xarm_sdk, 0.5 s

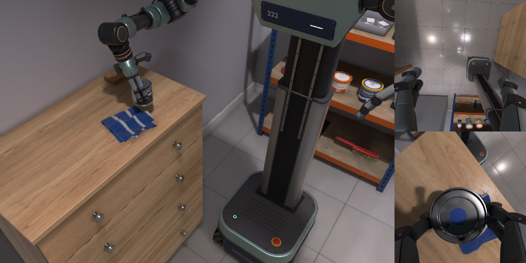R 381 -421 106, -19 16 -97, 58 81 2, 64, tips 0 -44 145, 12 38 147, -12 37 147. L 411 361 377, 0 0 -100, 0 -100 0, 126, tips 0 75 145, 12 -74 147, -12 -74 147. Camera 1059 356 854, -58 -45 -68, -60 80 -1
right.set_servo_cartesian([380.9, -421.2, 106.2, 178.6, -14.1, 144.9])
right.set_gripper_position(431)
right.move_thumb(0.0, -43.6, 145.4)
right.move_index(11.5, 37.9, 146.5)
right.move_middle(-11.5, 37.1, 146.6)
left.set_servo_cartesian([411.3, 360.8, 377.2, -179.9, 0.1, 0.0])
left.set_gripper_position(850)
left.move_thumb(0.0, 75.2, 145.4)
left.move_index(11.5, -74.1, 146.5)
left.move_middle(-11.5, -74.1, 146.5)

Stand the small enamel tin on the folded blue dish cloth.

right.set_servo_cartesian([450.5, -437.8, 79.0, 179.5, -15.0, 130.2])
right.set_gripper_position(327)
right.move_thumb(0.0, -24.3, 142.4)
right.move_index(11.5, 21.0, 143.5)
right.move_middle(-11.5, 20.2, 143.6)
left.set_servo_cartesian([411.4, 360.9, 377.0, -180.0, 0.1, 0.0])
